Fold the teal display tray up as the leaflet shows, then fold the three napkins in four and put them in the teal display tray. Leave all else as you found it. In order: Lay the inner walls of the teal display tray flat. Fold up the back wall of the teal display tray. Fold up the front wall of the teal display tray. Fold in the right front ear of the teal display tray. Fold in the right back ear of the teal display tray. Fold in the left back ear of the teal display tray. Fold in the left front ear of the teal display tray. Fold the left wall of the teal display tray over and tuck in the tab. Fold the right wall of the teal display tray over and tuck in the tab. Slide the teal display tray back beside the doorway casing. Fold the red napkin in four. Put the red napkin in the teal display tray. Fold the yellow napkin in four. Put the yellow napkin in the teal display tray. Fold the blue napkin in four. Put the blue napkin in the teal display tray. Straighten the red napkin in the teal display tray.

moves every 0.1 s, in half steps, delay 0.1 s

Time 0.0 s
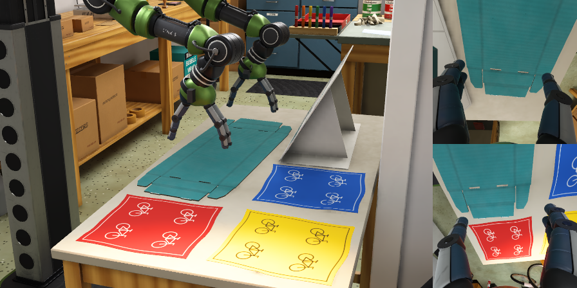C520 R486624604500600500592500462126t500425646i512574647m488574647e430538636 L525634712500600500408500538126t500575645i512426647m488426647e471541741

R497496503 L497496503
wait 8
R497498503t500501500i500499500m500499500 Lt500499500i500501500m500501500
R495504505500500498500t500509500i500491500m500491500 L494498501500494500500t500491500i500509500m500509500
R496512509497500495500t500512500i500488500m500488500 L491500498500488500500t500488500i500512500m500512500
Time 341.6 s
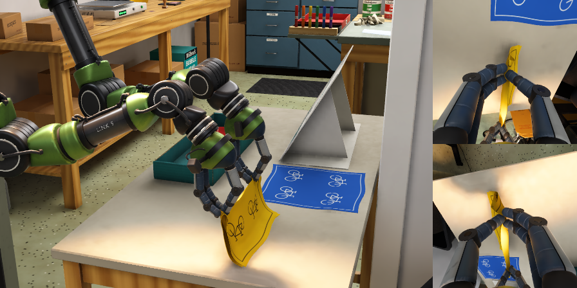C520 R497633524513599494409514538000t500491645i512504646m488503647e391606541 L514633565514599494591485462000t500509646i512496647m488497647e424605625

R462510515497500493500 L462512515497500494500
R464514515496500491500 L463514517497500493500
R466516514496500491500 L464516517496500491500
R466520514496500491500 L464516515496500489500
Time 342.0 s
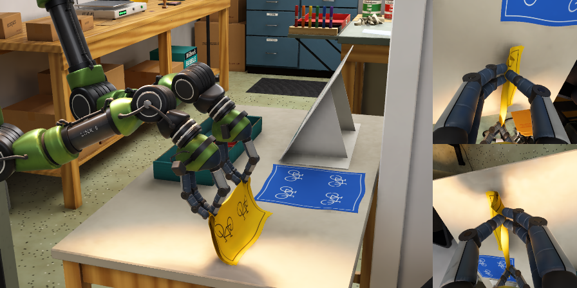C520 R492635526518598493409519538000t500491645i512504646m488503647e385609542 L509635568517598493591481462000t500509646i512496647m488497647e418607628

R466520514496500491500 L466520514496500489500
R464522517496500489500 L466522514496500491500
R464522515494500489500 L466524516496500491500
R464522517496500489500 L466524514496500489500
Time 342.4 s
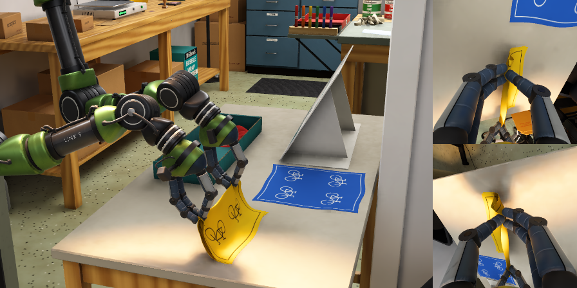C520 R485639528524597490411526537000t500491645i512504646m488503647e373612544 L503639570524597490589474463000t500509646i512496647m488497647e408611635

R466522514496498489500 L466522514496500489500
R466522514496500489500 L466522514496500489500
R466522512494500489500 L466520514494500489500
R468524512494500491500 L466522514494500489500
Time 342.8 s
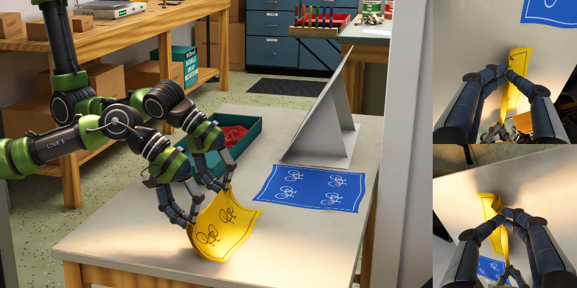C520 R480643530531594488413533536000t500491645i512504646m488503647e363613544 L497643573530594488587467464000t500509646i512496647m488497647e400613641

R468524514496500491500 L466522514494500489500
R468524514496500489500 L466522514496500491500
R466522514496500489500 L468522514496500491500
R466520514496500489500 L468520512496500491500
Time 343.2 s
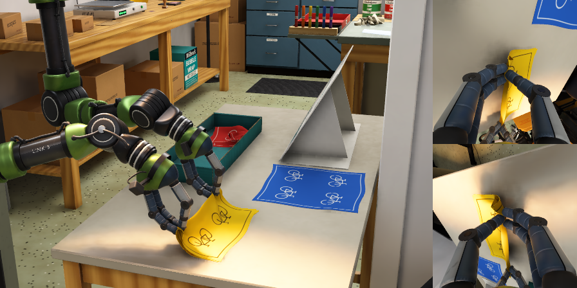C520 R475646532536592485415539535000t500491645i512504646m488503647e356614544 L493646574535592485585462465000t500509646i512496647m488497647e395614645

R464518515496500491500 L466518512496500489500
R464516513496500491500 L464518513496500491500
R464516515496500491500 L464518515496500491500
R466516514496500491500 L466516512496500491500
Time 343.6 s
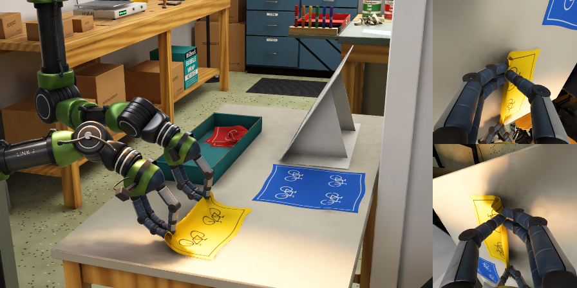C520 R470650535541590483417544534000t500491645i512504646m488503647e347613544 L487649576541590483583456466000t500509646i512496647m488497647e389614651

R472514513497500493500 L470514512497500493500
R479510510 L478512510497500494500
R489504506
hold
